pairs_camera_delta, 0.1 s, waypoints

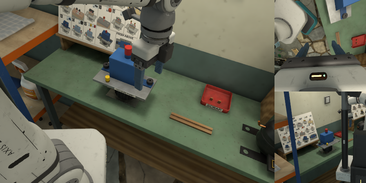R 32 -40 538, -7 69 72, 63 -53 57, 80. Base. Camera 648, 8 -68 -72

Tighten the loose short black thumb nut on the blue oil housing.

position x=+0 y=+2 z=+4 rotation rx=+0.0 ry=-0.1 rz=+0.1 | base forward=+0 left=+0 turn_left=+0.1
